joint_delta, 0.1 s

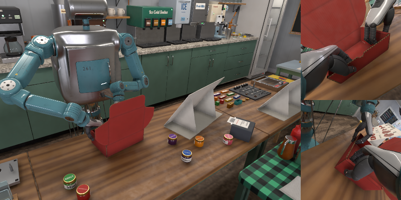R joints 60 42 -83 96 -87 51 124, 399 -110 45, 0 1 -100, -13 99 1, 20, tips 16 30 122, 21 64 124, 5 66 124. L joints 13 23 -57 123 -9 -78 70, 347 31 47, 2 -27 -96, -100 -4 -1, 0, tips 15 -40 124, 20 -52 125, 3 -52 125. Torso joints 339. Base. Camera 1282 -382 706, -74 51 -44, 55 83 4

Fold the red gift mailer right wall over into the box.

R497493497485500500493482t502522493i500489496m500494498 L500501501491504504499501t501472486i499520490m501506498 B500500500
